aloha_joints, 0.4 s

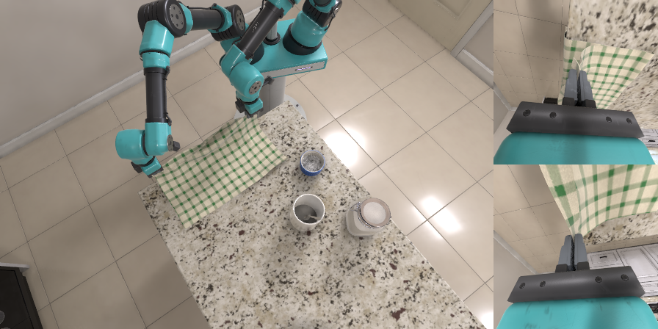R joints 16 34 73 -20 67 57, 648 -554 120, 3 1 -100, 92 39 3, 3. L joints -50 45 93 -16 58 -7, 494 -193 119, 0 1 -100, 92 39 1, 3. Camera 1076 -259 1072, -37 2 -93, 18 98 -6
[-0.867, 0.793, 1.627, -0.273, 1.016, -0.124, 0.03, 0.286, 0.592, 1.274, -0.347, 1.170, 0.998, 0.03]

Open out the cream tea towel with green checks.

[-0.910, 0.819, 1.741, -0.281, 0.887, -0.049, 0.00, 0.342, 0.570, 1.420, -0.377, 1.068, 0.997, 0.04]
